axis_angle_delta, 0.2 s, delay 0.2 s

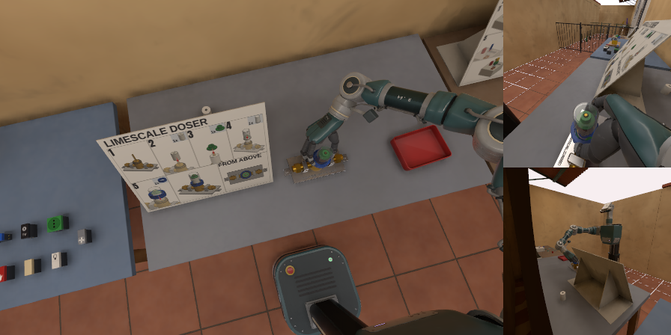R 510 -10 81, -55 -2 -84, -5 100 0, 49, tips 15 14 124, 24 78 125, 6 79 126, -10 43 56, -22 42 51. Base. Camera 324 248 832, 27 -5 -96, -24 -97 -1

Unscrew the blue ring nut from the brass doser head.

position: 0.3 0.2 0.2; rotation: 0.01 -0.02 1.00 17.6; gripper: 3.4; thumb: 0.2 3.3 -0.8; index: -0.2 -1.6 -0.3; middle: 0.1 -1.7 -0.5; ring: 0.0 0.0 0.0; little: 0.0 0.0 0.0
base: 0.0 0.0 0.0
